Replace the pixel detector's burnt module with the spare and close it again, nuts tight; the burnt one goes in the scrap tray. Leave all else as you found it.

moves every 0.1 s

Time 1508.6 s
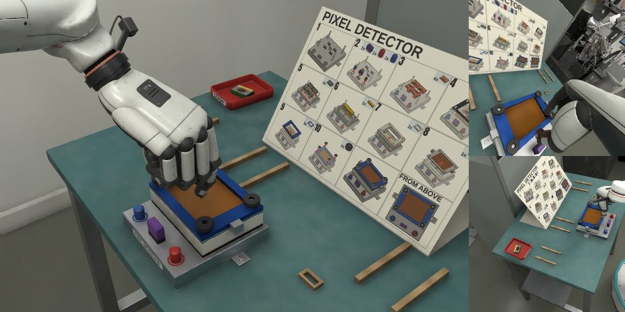C536 R478620402502600501592499461023t522536676i522598678m509562605r486557594l470555585e394541320

R489501514500517502500
R489501514499517501500
R489501515499517501500
R490500514500516502500
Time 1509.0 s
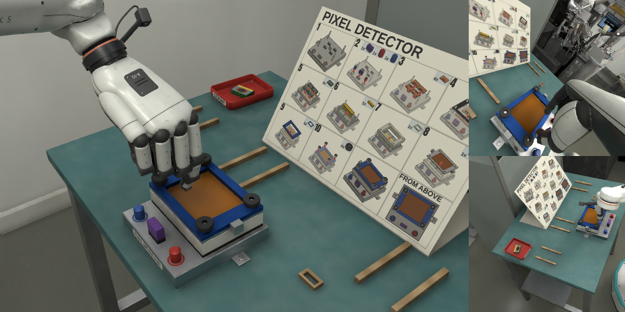C536 R473620408502600500579499438023t522536676i522598678m509562605r486557594l470555585e400540331

R491500513500516502500
R491500513500516501500
R490501513500515501500
R491503512500511501500
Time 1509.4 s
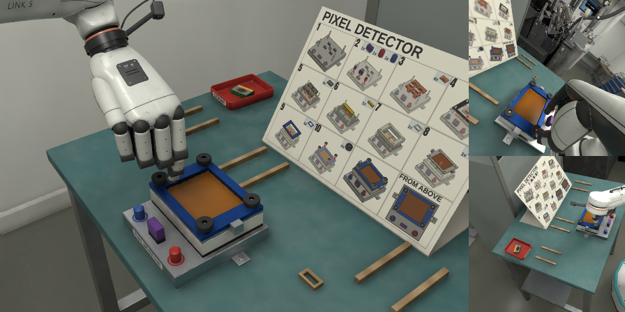C536 R469620414501600500560500420023t522536676i522598678m509562605r486557594l470555585e404540342

R493505510
R495506507500501501500
R497507503
R499508501
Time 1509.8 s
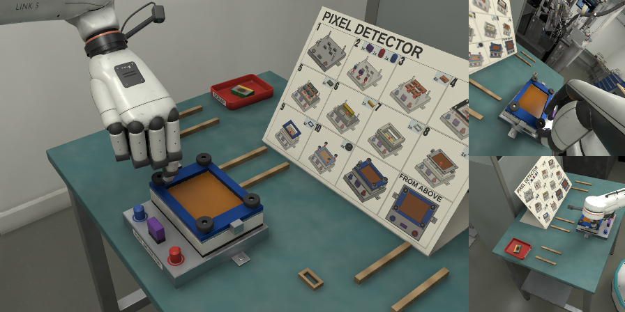C536 R467623417501600500558499418023t522536676i522598678m509562605r486557594l470555585e406541347

R500508499
R500505499
hold
hold
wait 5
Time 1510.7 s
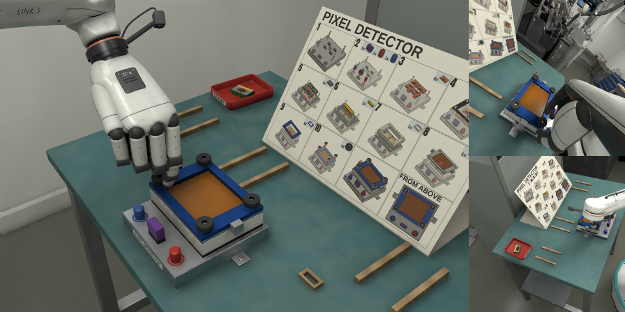C536 R467625417500600500558500419023t522536676i522598678m509562605r486557594l470555585e406541347

R501500498
R501501498
R501502498
R500502498
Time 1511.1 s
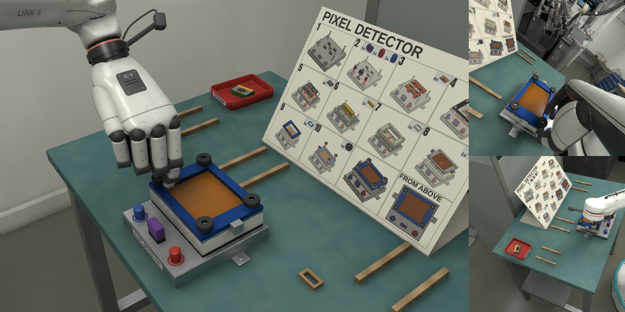C536 R467626417500600500558500418023t522536676i522598678m509562605r486557594l470555585e406541347

R500501499
R500500499
R499501499
hold
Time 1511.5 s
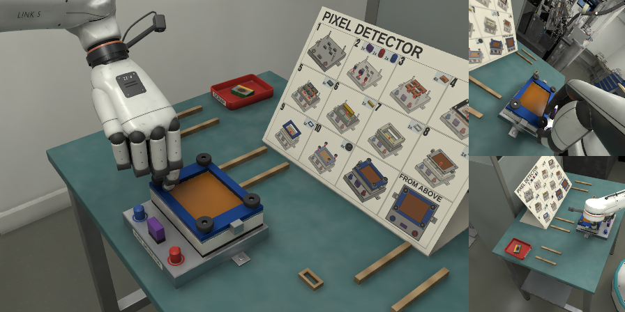C536 R467627417500600500558500419023t522536676i522598678m509562605r486557594l470555585e406541347

hold
R500500499
R500501499
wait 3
Rt500503500i500496500
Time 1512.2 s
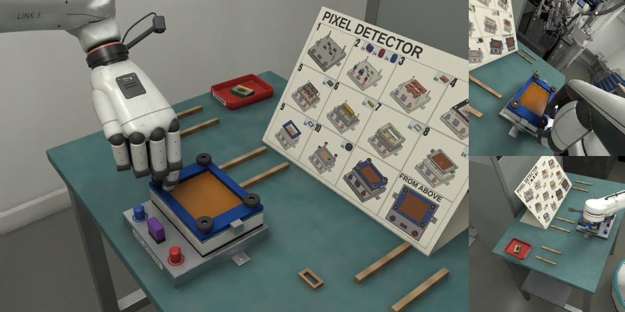C536 R467627417500600500558500419023t522536676i522598678m509562605r486557594l470555585e406541347

hold
Rt499503500i499496500
Rt499503500i499496500
Ri500495500
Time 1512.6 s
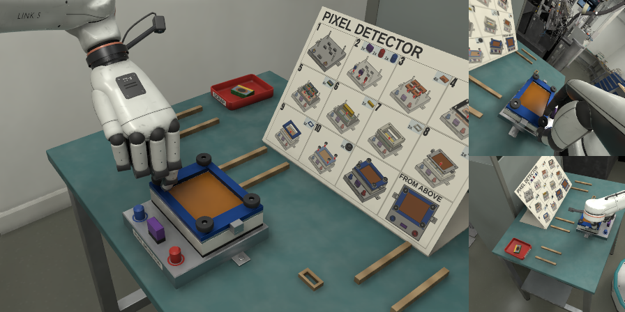C536 R467627417500600500558500419017t521539676i521593678m509562605r486557594l470555585e406541347

Rt500503500i501495500
Rt500503500i501495500
Rt500503500i500495500
Rt500503501i500499500
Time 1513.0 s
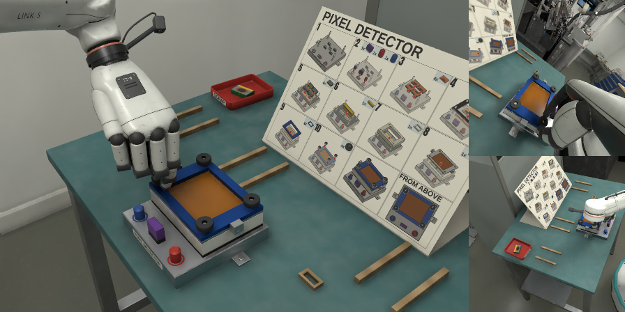C536 R467627417500600500558500419011t521543676i522589679m509562605r486557594l470555585e406541347

Rt500503500
Rt500501500i500495499
Rt500504499i501491498m500500497r500500498l500501498
Rt501508498i502487497m500499495r500500496l501500496
Rt501508497r500500496l501500496
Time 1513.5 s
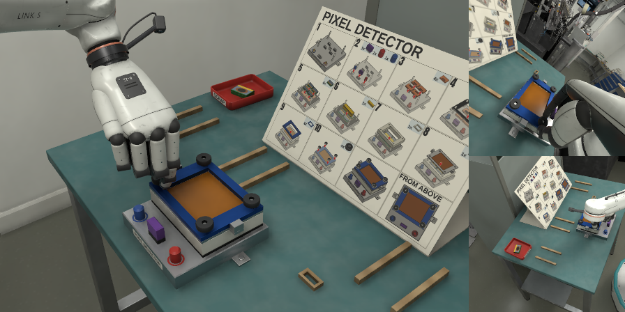C536 R467627417500600500558500419009t521544677i522587679m509562602r486557591l470556583e406541347

Rm500500495r500500496l501501496
Rt501514496i502483495m500500495r500500496l500500496
Rt502522493i504476491m500500496r500501496l500500497
Rt502523493i504475491m500500496r500501496l500501497
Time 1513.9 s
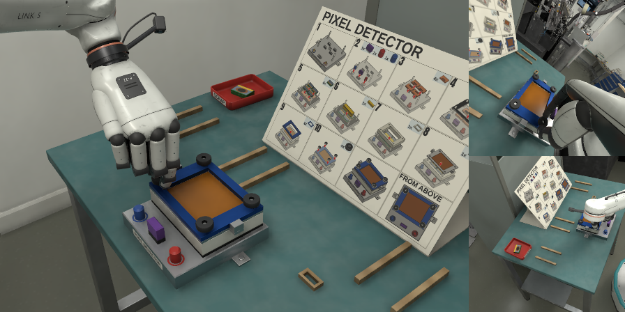C536 R467627417500600500558500419008t521544676i522586679m509562597r486557587l471556578e406541347

Rt503524493i504474491m500500496r500501496l500501497
Rm500500496r499501496l500501497
Rm500501496r499501497l500501498
Rr499502498l500501498
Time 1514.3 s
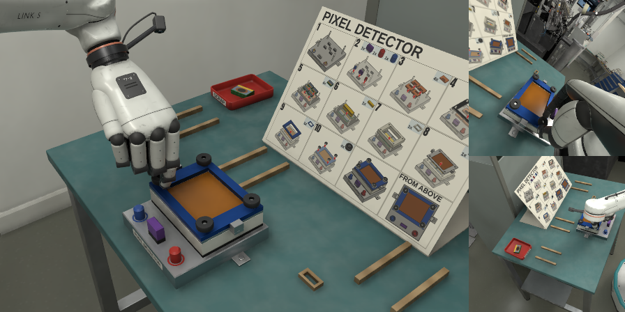C536 R467627417500600500558500419008t521545676i522586679m510562592r486558582l470557574e406541347

hold
Ri505474490m500501499r500502498l500502499
R500500499500501500500
R500500499500503500500
R501500499500504500500
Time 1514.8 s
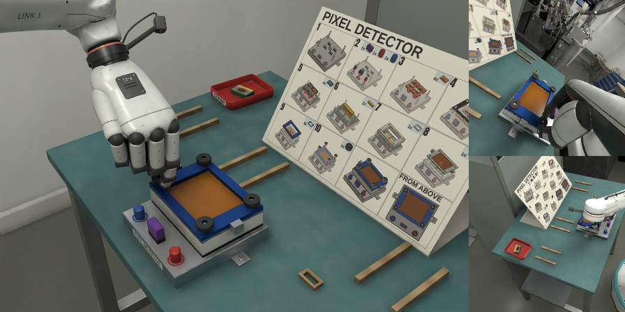C536 R467627416500600500556500417009t521545676i524586679m510564589r486561580l469560572e406541347

R501500499500505500500
R500500499500505500500
R500500500500504500500
R500500500500504500500
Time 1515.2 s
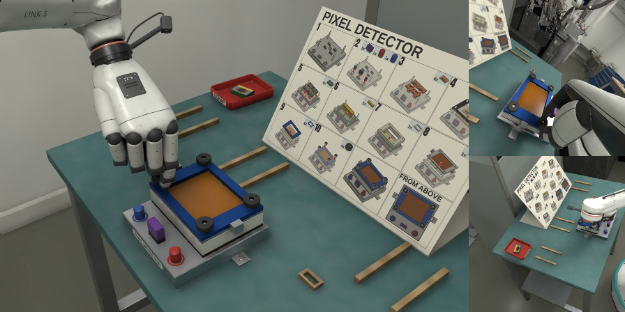C536 R467627416500600500551500414009t520545676i524586679m510564589r486561580l469560572e407542349

R500499500500505500500
R500499500500505500500t506524492
R500500499500505500500
R500500499500505501500
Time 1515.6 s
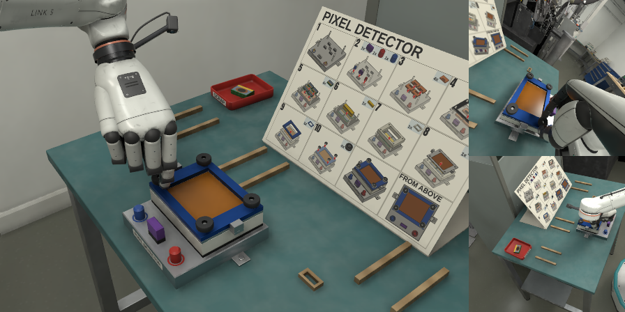C536 R467627416500600500544500410009t520545676i524586679m510564589r486561579l469560572e408542351

R500499500500505501500
R500499500500505500500
R500499500500504500500
R500500500500504500500t507524492
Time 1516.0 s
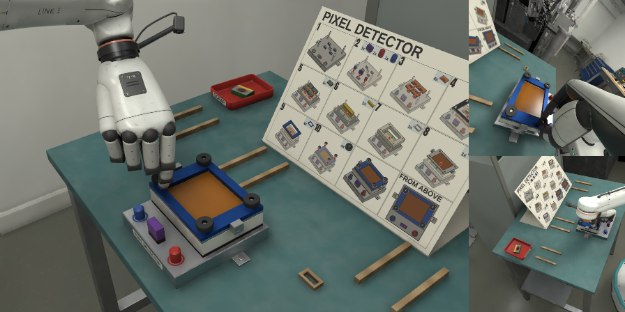C536 R467627416500600500538500408008t520545676i524586679m510564589r486561580l469560572e409543352

R500500500500505500500
R500500500500505500500
R500499500500505500500
R500499500500505500500t508524493i502475491
